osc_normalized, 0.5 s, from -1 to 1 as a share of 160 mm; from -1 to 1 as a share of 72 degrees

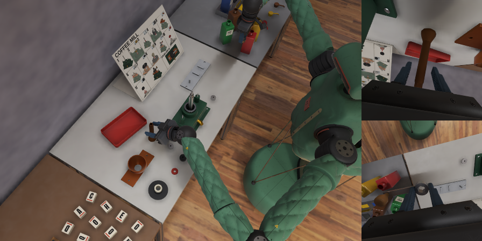R 509 -302 242, 0 0 -100, 38 93 0, 34. L 874 205 96, 79 -32 -52, 38 93 0, 52. Camera 691 897 1384, 4 -51 -86, -99 -15 4

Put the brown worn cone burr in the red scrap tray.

[0.000, 0.000, 0.000, 0.000, 0.000, 0.000, 0.99, 0.002, -0.001, -0.091, -0.008, -0.015, 0.001, 0.06]
